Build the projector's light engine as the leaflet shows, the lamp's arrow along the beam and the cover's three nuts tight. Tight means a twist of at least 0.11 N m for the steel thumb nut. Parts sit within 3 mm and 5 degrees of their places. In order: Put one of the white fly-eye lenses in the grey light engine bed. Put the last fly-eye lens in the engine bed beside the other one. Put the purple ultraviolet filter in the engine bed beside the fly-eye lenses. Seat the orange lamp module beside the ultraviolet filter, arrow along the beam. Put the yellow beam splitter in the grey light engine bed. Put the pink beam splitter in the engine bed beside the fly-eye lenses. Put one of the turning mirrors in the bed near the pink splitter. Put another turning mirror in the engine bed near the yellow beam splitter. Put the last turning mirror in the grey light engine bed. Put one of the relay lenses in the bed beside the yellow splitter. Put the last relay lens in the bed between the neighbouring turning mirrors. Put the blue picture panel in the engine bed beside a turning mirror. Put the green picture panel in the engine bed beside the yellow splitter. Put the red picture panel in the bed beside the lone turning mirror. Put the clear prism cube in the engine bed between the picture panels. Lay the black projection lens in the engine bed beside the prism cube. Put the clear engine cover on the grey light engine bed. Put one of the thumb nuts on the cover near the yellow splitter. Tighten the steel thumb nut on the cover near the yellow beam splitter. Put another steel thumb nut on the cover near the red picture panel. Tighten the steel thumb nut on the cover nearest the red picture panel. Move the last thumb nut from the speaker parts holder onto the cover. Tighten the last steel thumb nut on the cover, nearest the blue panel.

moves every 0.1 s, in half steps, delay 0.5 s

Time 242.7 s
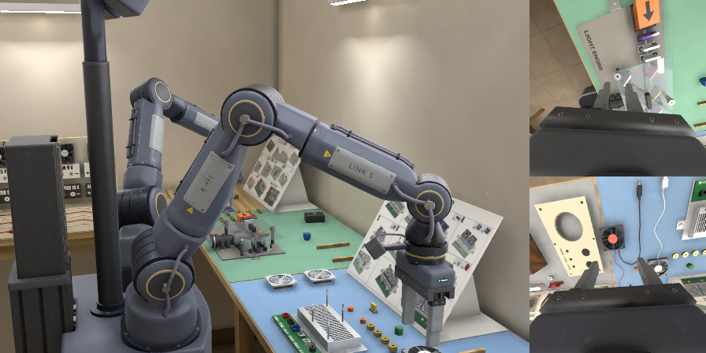C512 R568616470499600500475499597063e501531489 L466618707500600501600500495027e418528651

L534500385498448499500
L525500415498460499500
L516498446498474499500
L506500472498486499500
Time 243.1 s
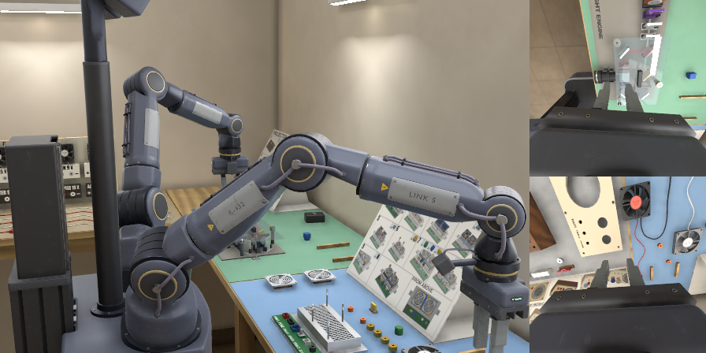C512 R588618459499600500479499598032e517549486 L473613685500600500596500528027e416521640

hold
hold
hold
hold
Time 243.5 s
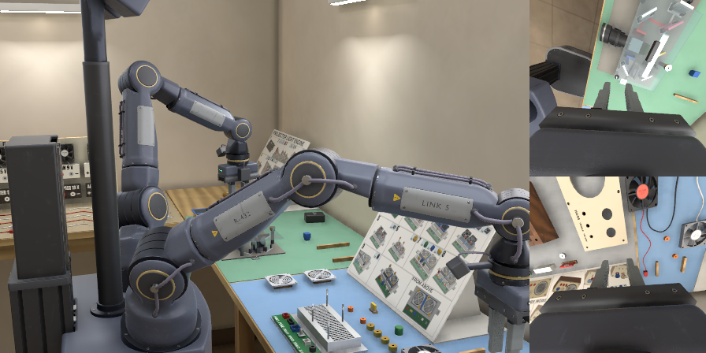C512 R591619458500600500479500598032e517551485 L479613664500600501582500558027e415519635

hold
L499500502
L499500504
hold
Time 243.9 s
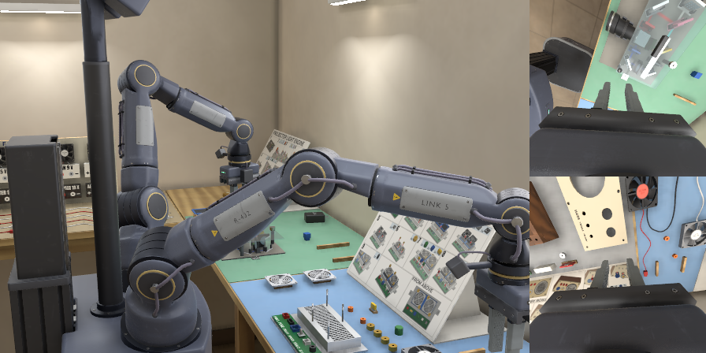C512 R591618458500600500479500598032e517551485 L479614662500600500579500561027e415519635

hold
hold
L498498499 B500497500
B500486500
B500471501
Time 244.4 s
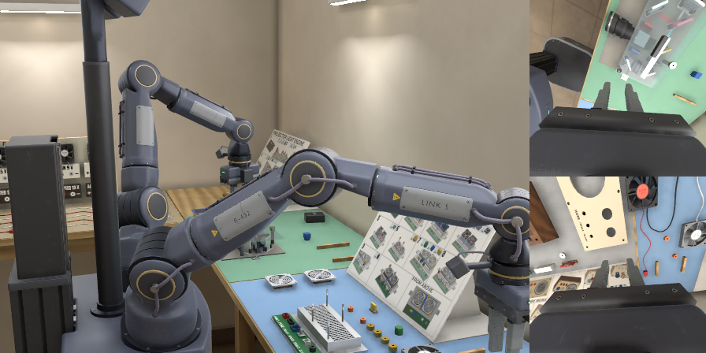C512 R591618458500600500479500598032e517551485 L479614662500600500580500561027e415519635

B500457501
B499446501
B499440502
B500439502
B500440502
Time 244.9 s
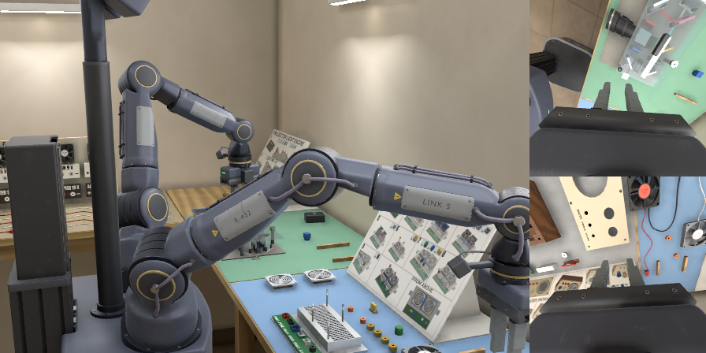C512 R592618456500600500479501598032e518550483 L480614660500600499580500561027e416519633

B500448501
B499459501
B500472500
hold
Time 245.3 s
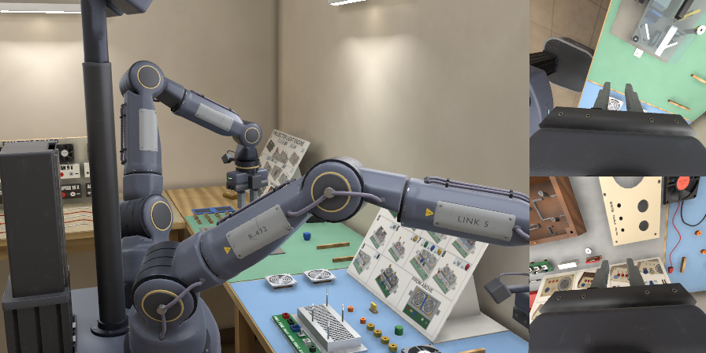C512 R598618435500600500479500598032e524551464 L486614638500600500579500561027e421519614

hold
hold
hold
hold
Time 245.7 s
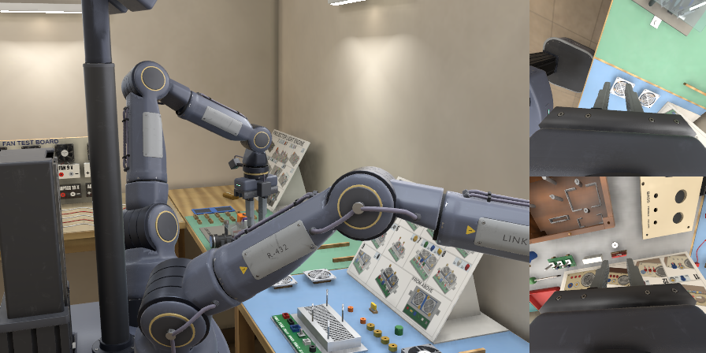C512 R605619416500600500479500598032e531550444 L492613619500600500579500561027e427519593

hold
hold
hold
R497516501
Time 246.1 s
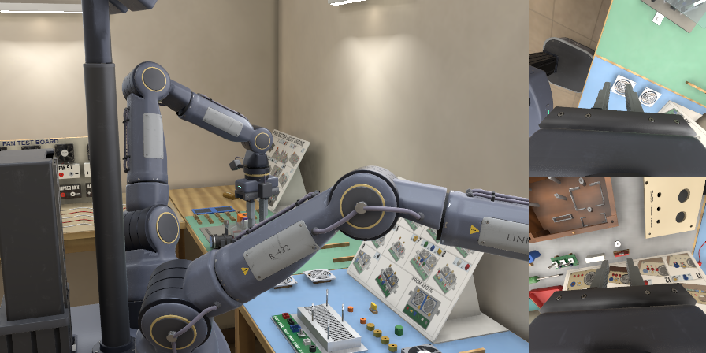C512 R605618415500600500479500598032e532550441 L492614618500600500579500561027e428519590

R496536500
R493568502
R493584502
R495588502
R497574501
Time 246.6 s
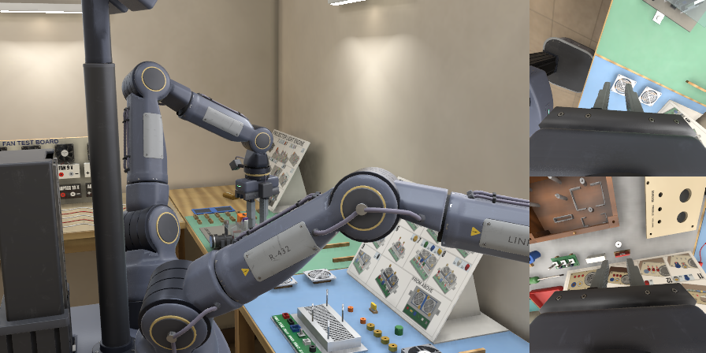C512 R605618415500600500479500598032e532551441 L492614618500600500579500561027e428519590

R497560501
R497546501
R498522499
R498508499
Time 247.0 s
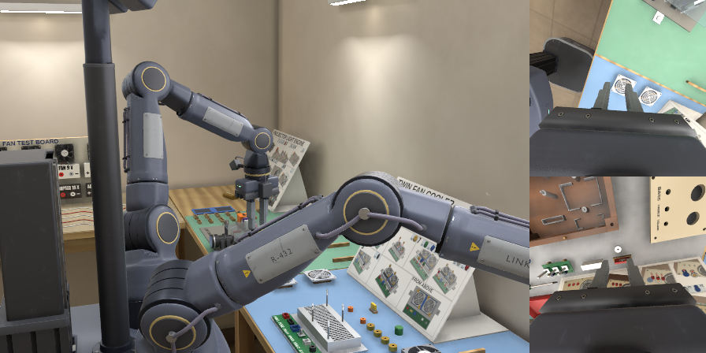C512 R605631415500600500479500598032e533553441 L492614618500600500579500561027e428519590

hold
hold
hold
R497508501
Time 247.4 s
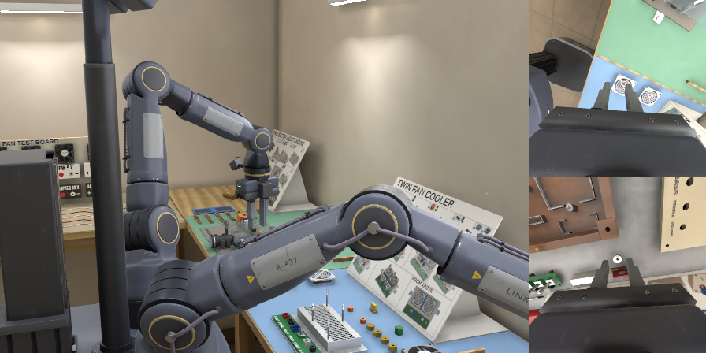C512 R605644415500600500479500598032e536557441 L492614618500600500579500561027e428519590

R497518501
R498524499
R498520499
R498512499
R497504501500500500468
hold
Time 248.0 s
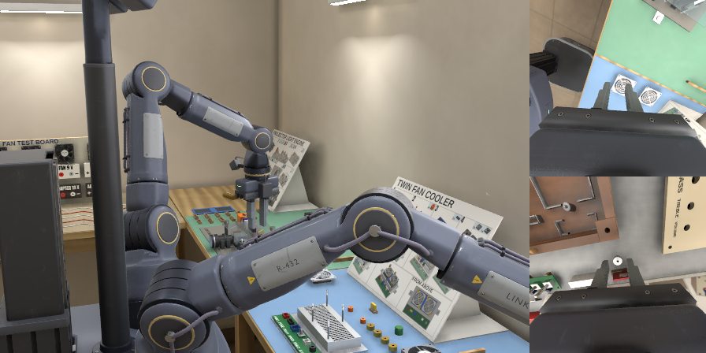C512 R605646415500600500479500598032e536558441 L492614618500600500579500561027e428519590

hold
hold
hold
hold
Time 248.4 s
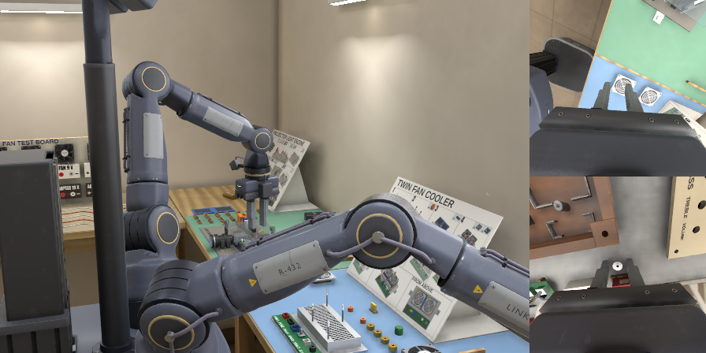C512 R604650415500600500479500598032e537560440 L492614618500600500579500561027e428519590

R498496499
R498482499
R498462499
R499434502
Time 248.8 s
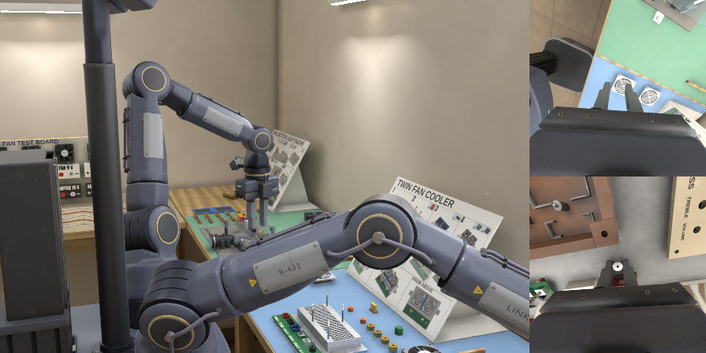C512 R604650415500600500479500598017e537560440 L492614618500600500579500561027e428519590

R499412502
R498398499
R496396500500496500500
R486408520500484500500
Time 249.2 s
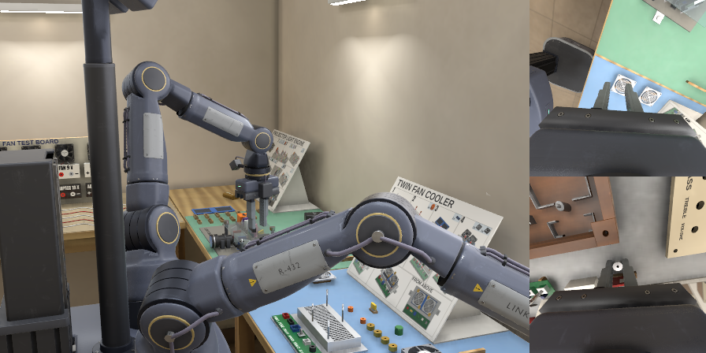C512 R604647415500600500479500598017e536558440 L493614618500600500579500561027e428519590

R473424545500470500500
R456452573499452502500
R446480593499438502500
R440498604502430501500e448440530
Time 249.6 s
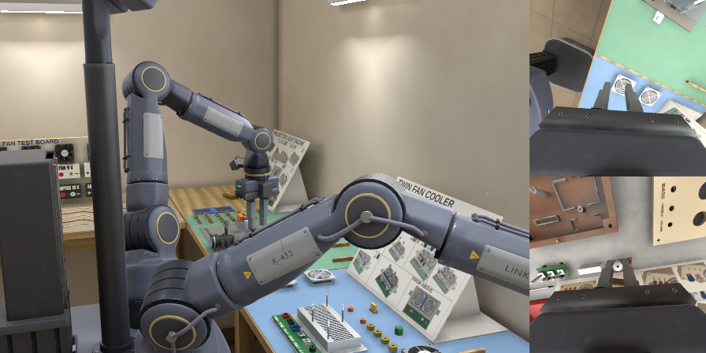C512 R604630415500600500479500598017e533553441 L492614618500600500579500561027e428519590

R439498607502428501500
R438498605500430500500
R440498606500430500500
R438498605500430500500
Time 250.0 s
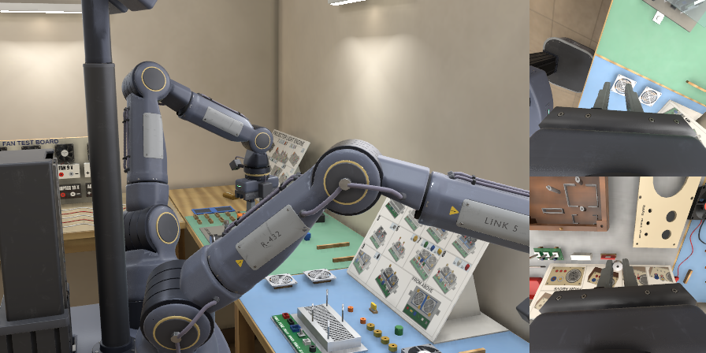C512 R597618428500600500449500586017e523538445 L492614618500600500579500561027e428519590

R440498604500430500500
R440498606500428500500
R440498604501430503500
R440498604501430503500
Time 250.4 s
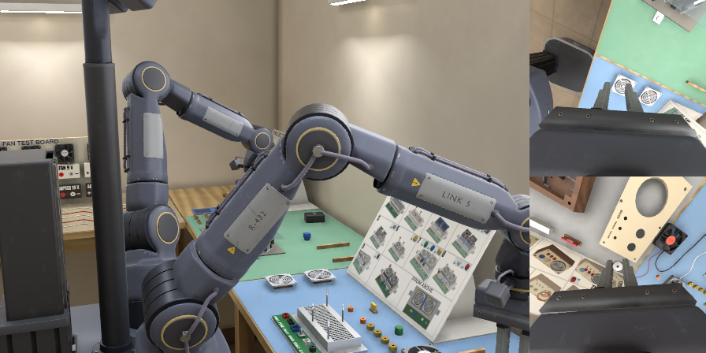C512 R587618448500600500417500556017e515530449 L492614618500600500579500561027e428519590

R440500604500430500500
R440500606501430498500
R438498603500430500500
R441498602502432501500
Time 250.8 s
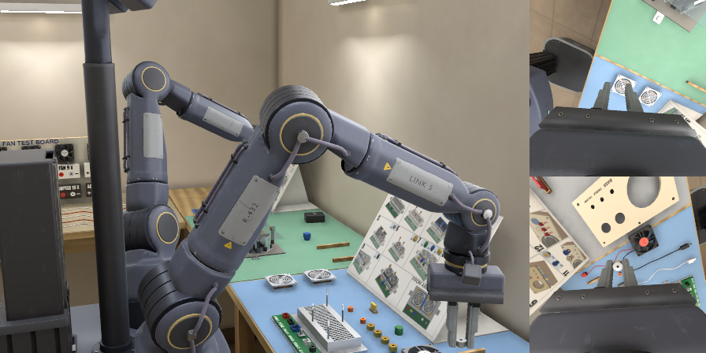C512 R575618469500600500400500509017e507525451 L492614618500600500579500561027e428519590

R441500602502432501500
R442500600500432500500
R447498591500438500500
R459498570500452500500e503504533
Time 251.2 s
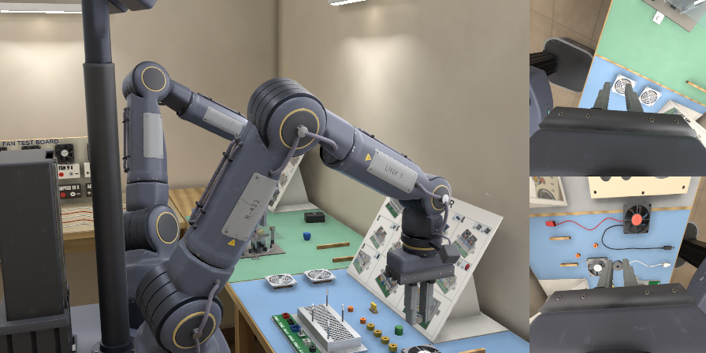C512 R563618491500600500409500460017e504522454 L492614618500600500579500561027e428519590

R473498545502468501500e500502523
R487498519
R494498504502496501500
hold
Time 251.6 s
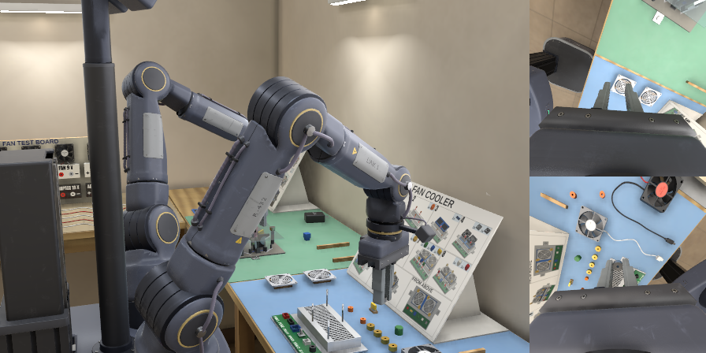C512 R551618515500600500442500418017e505523462 L492614618500600500579500561027e428519590

R499500497500500500500
hold
B500503500
B499510500
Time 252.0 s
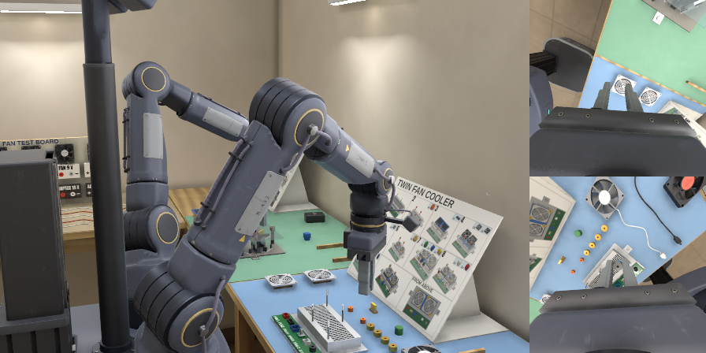C512 R547618521500600500455500411017e505523465 L492614618500600500579500561027e428519590

B497518500
B496525500
B496532499
B495538499
R499498502 B494545500
B493550500
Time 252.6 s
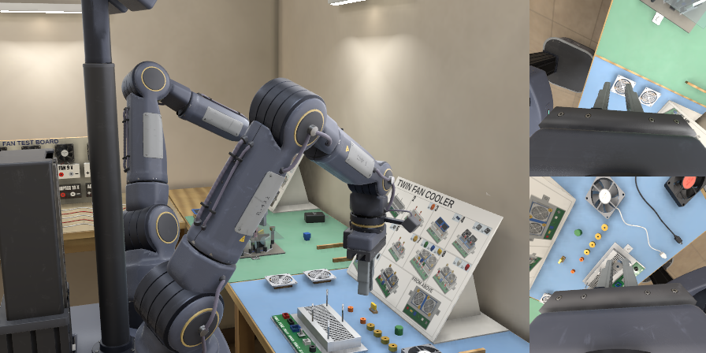C512 R547618522500600500455500411017e505523466 L492613619500600500579500561027e428519592

B493556499
B492560499
B491566499
B490570500
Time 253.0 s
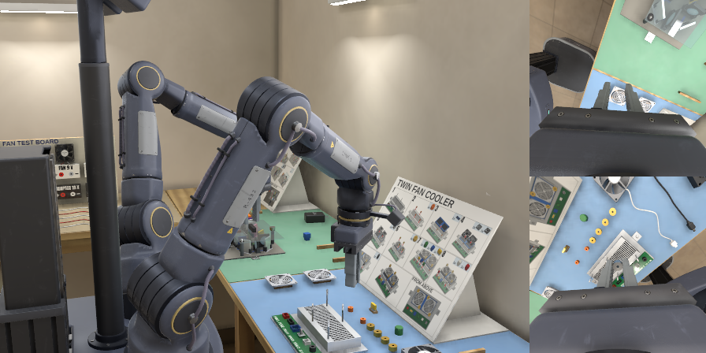C512 R541618533500600500455500411017e499523478 L487614631500600500579500561027e422519603

B490571500
B490575499
B490575499
B490576500
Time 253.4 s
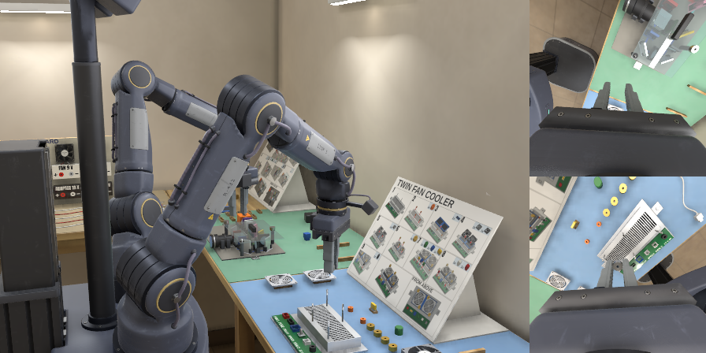C512 R532618553500600500455500411017e490523498 L477614651500600500579500561027e413519623

B490577500
B490574499
B490574499
B490571499
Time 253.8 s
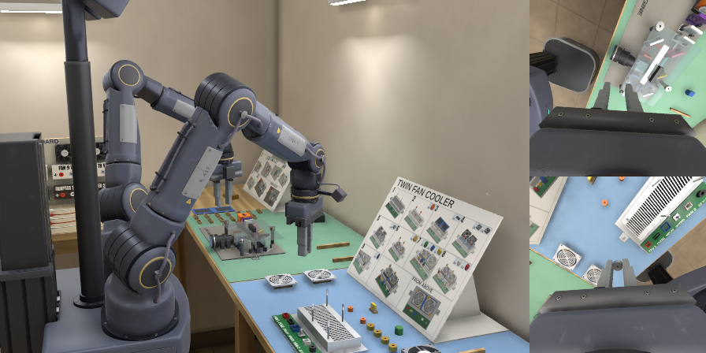C512 R519618580500600500455500411017e477523524 L464614678500600500579500561027e400519650

B491569500
B491566499
B492560500
B492555499
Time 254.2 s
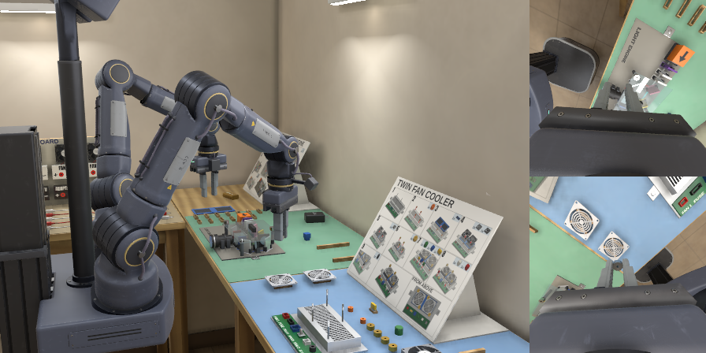C512 R506618609500600500454500411017e463523553 L451614706500600500579500561027e387519678

B493549500
B494544499
B495538500
B496530500
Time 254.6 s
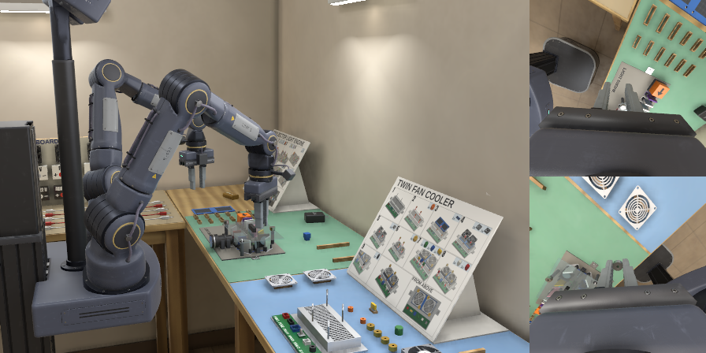C512 R493618635500600500454500411017e451523579 L439614732500600500580500561027e375519704

B497524500
B498516500
B499510500
hold
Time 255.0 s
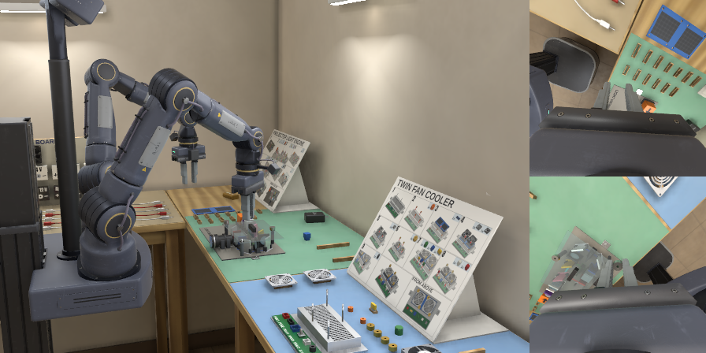C512 R484618653500600500454500411017e442523598 L430614751500600500580500560027e366519724

hold
hold
hold
hold
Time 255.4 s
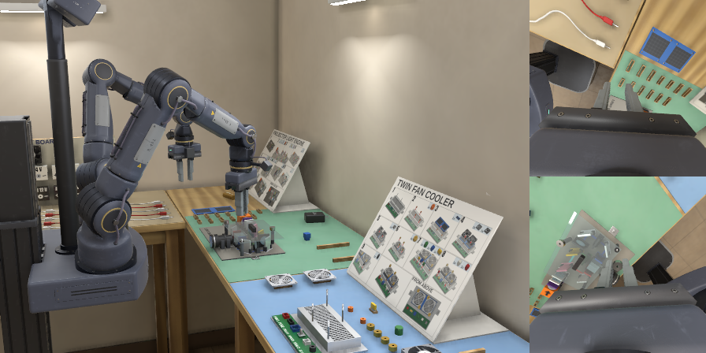C512 R480618663500600500454500411017e438523607 L426614761500600500580500560027e362519733

R499512497
R500528496 L499498497
R500548494
R500558494
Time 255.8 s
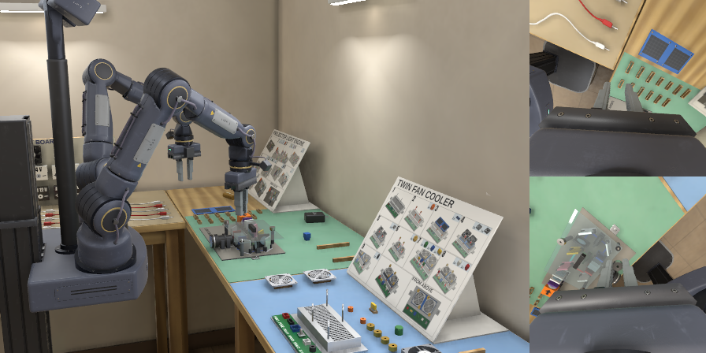C512 R480618663500600500454500411017e437523608 L426614761500600500580500560027e361519734

R500552496
R499538497
R498520499
hold
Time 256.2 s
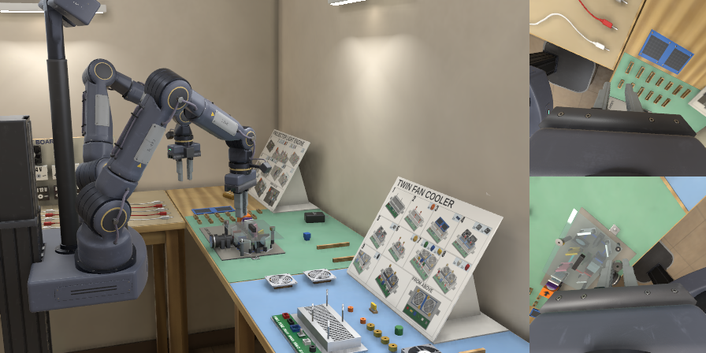C512 R480620663500600500454500411017e438524609 L426614761500600500580500560027e361519734

hold
R499498497
hold
hold
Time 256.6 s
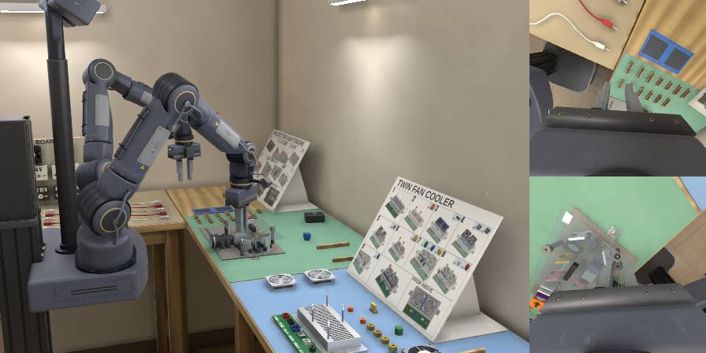C512 R480631663500600500454500411017e442526611 L426614761500600500580500560027e361519734

R499500497
R498502499
R498506499
R499508497
R499510497
R499510497
R498510499
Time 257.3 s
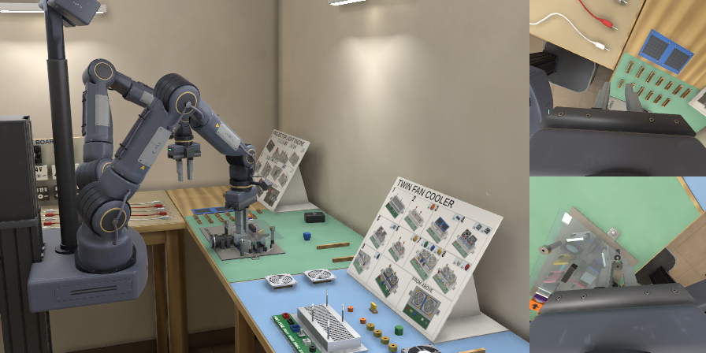C512 R480632663500600500454500411017e443527612 L426614761500600500580500560027e361519734

R499510497
R499512497
R499512497
R498510499
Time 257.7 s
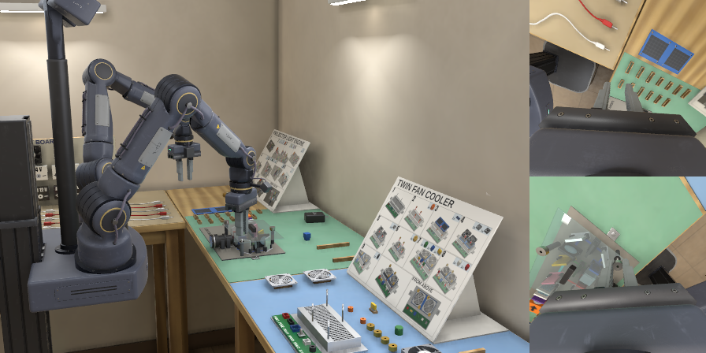C512 R480634663500600500454500411017e444528612 L426614761500600500580500560027e361519734

R498508499
R499508497
R499498497
hold
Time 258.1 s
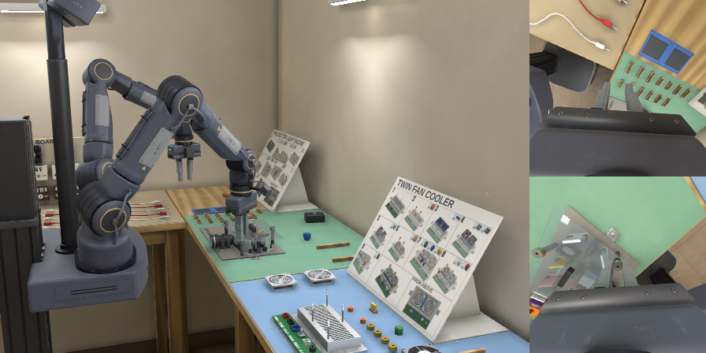C512 R480636663500600500454500411017e444528613 L426614761500600500580500560027e361519734

hold
hold
hold
hold
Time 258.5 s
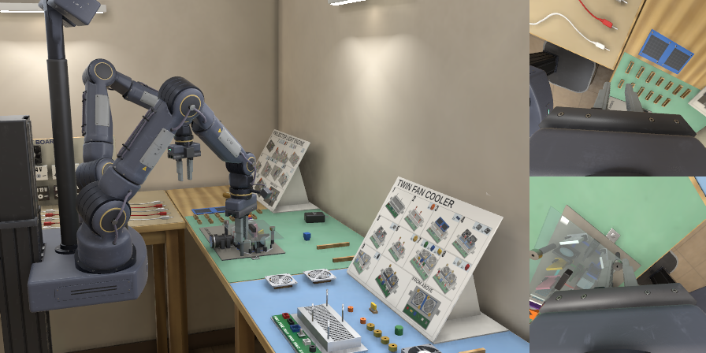C512 R480638663500600500454500411017e445529614 L426614761500600500580500560027e361519734

R498498499500522500500
R498498499500550500500
R498498499500580500500
R498498499500602500500
R498498499500616500500
R498498499500616500500
R498498499500616500500
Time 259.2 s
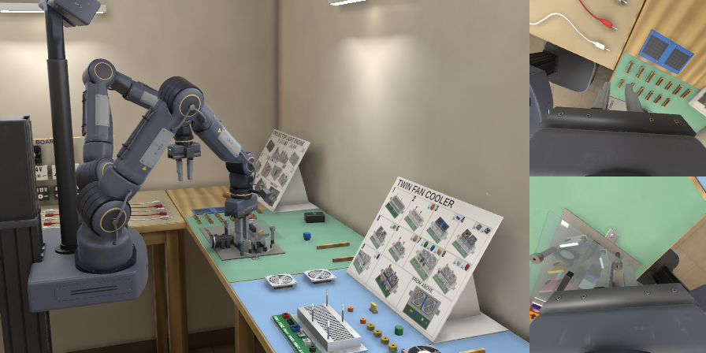C512 R480638663500600500445500416017e445529614 L426614761500600500580500560027e361519734

R498498499500614500500e473494539
R498498499500618500500
R498498499500614500500
R498498499500614500500
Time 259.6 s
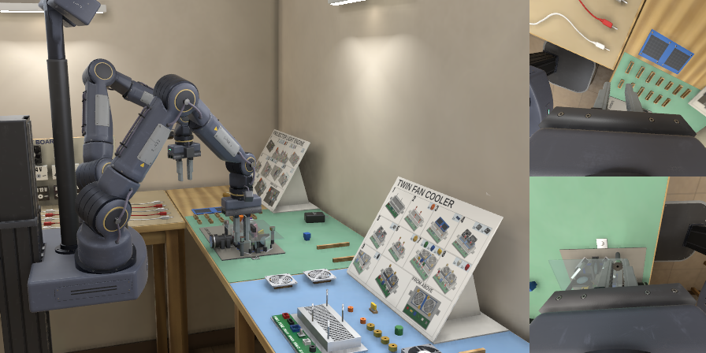C512 R480638663500600500404500474017e441527619 L426614761500600500580500560027e361519734

R498498499500616500500
R498498499500616500500
R498498499500616500500
R498498499500616500500e469508544
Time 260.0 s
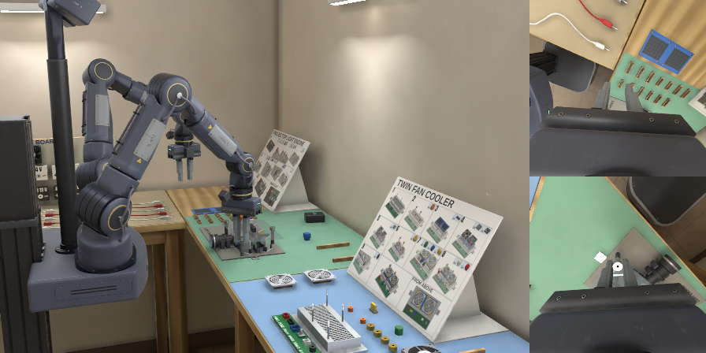C512 R480638663500600500415500553017e436526626 L426614761500600500580500560027e361519734

R498498499500612500500
R498498499500586500500
R498498499500556500500
R498498499500540500500
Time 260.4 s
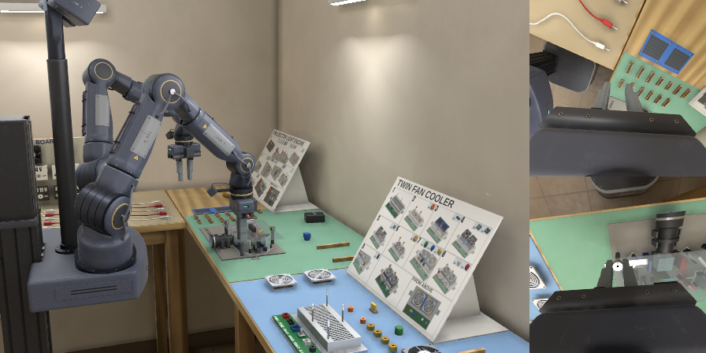C512 R480638663500600500491500600017e429526635 L426614761500600500580500560027e361519734

R498498499501538498500
R498498499501538498500
R498498499500538500500
R498498499502538501500
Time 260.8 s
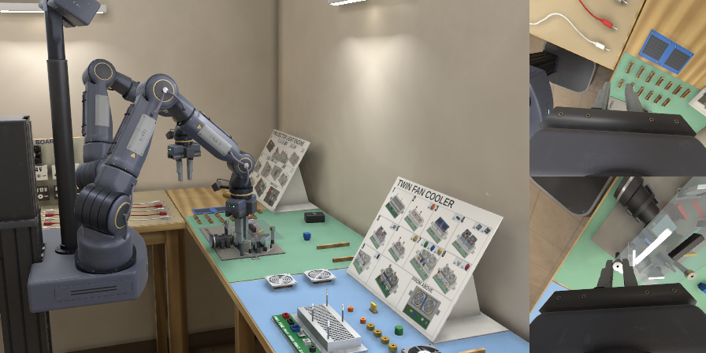C512 R480638663500600500551500586017e425527642 L426614761500600500580500560027e361519734

R498498499502538501500
R498498499500538500500
R498498499500538500500
R498498499502536501500
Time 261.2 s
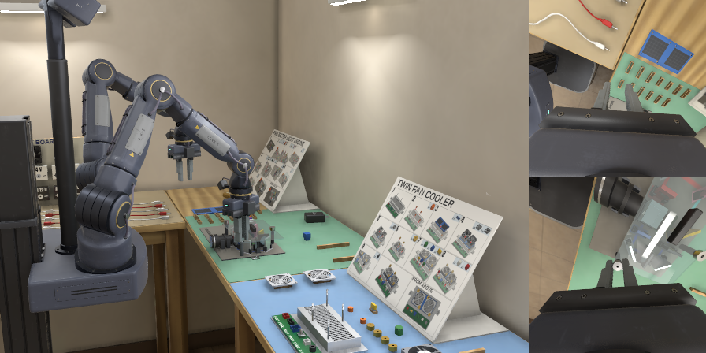C512 R480638663500600500570500571017e423528644 L426614761500600500580500560027e361519734

R498498499500536500500e489508519
R498498499500538500500
R498498499500538500500
R498498499503540499500
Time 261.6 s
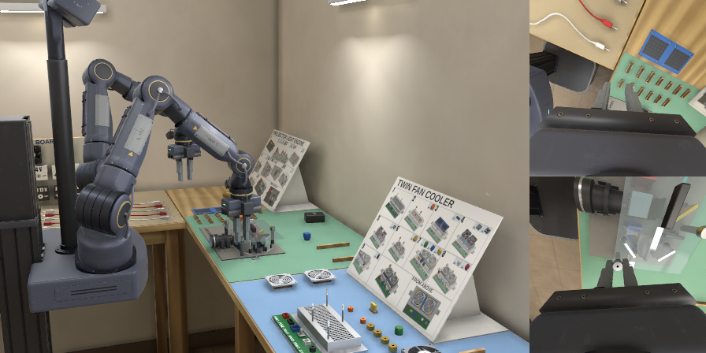C512 R480638663500600500587500549017e421529647 L426614761500600500580500560027e361519734

R498498499503538499500
R498498499500538500500
R498498499500538500500
R498498499500538500500
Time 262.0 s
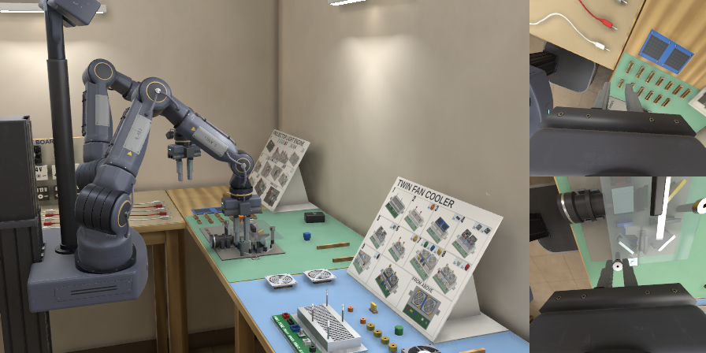C512 R480638663500600500597500524017e419531651 L426614761500600500580500560027e361519734

R498498499500538500500
R498498499500538500500
R498498499500538500500
R498498499500538500500
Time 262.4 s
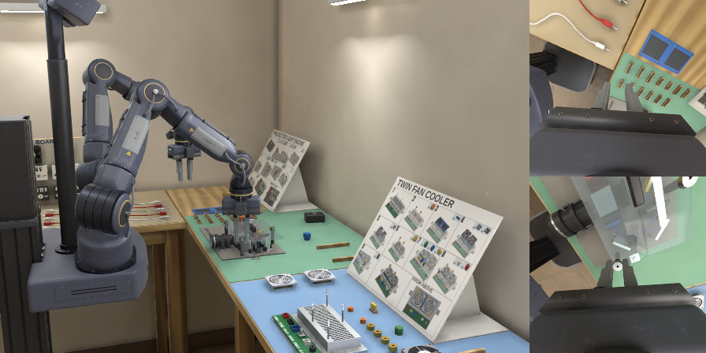C512 R480638663500600500600500497017e418532653 L426614761500600500580500560027e361519734

R498498499500544500500
R498500499500568500500e484522530
R498500499501592498515
R498500499501590498510
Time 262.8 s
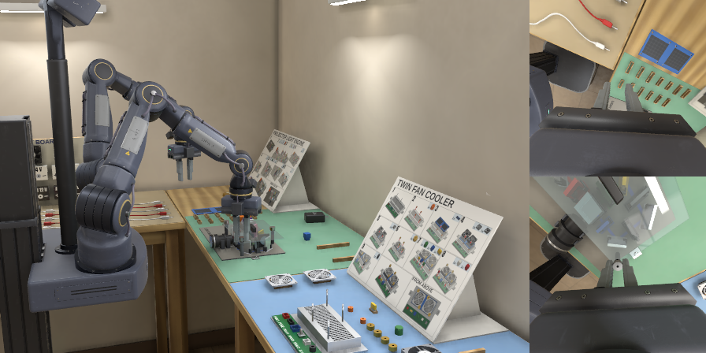C512 R480638663500600500595500470017e416534656 L426614761500600500580500560027e361519734

R498500499500566500500
hold
R500500496500500500500
R500500496500484500500
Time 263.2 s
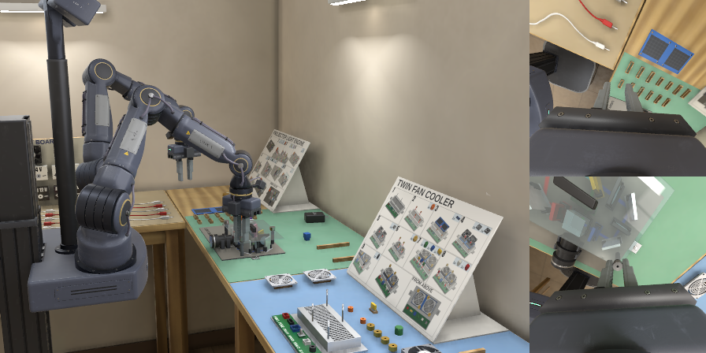C512 R480638663500600500569500428017e413538663 L426614761500600500580500560027e362519734

R500500496500480500500
R499498497500480500500
R499498497500474500500
R499500497500442500500e508486484
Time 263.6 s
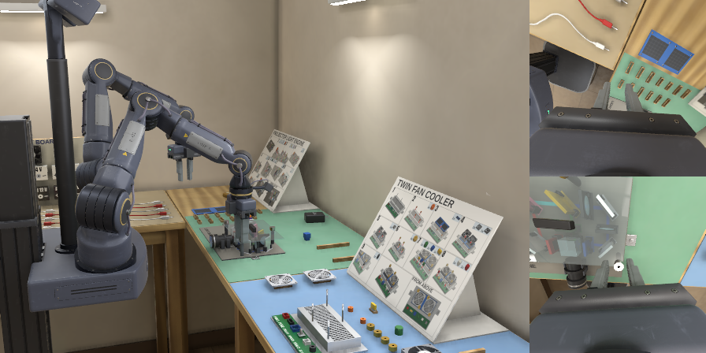C512 R480638663500600500546500411032e412541665 L426614761500600500580500560027e362519734

R499500497500406500500
R499498497500386500500
R499498497502382501500
R499498497500382500500
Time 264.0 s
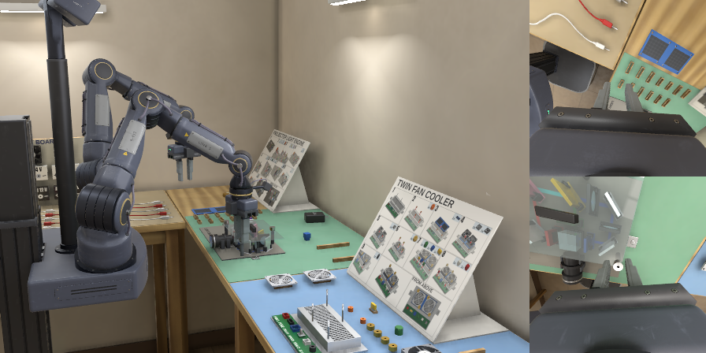C512 R480638663500600500558500418027e412540664 L426614761500600500580500560027e362519734

R499498497500384500500e523478460
R498498499500382500500
R499498497500384500500
R499498497500412500500
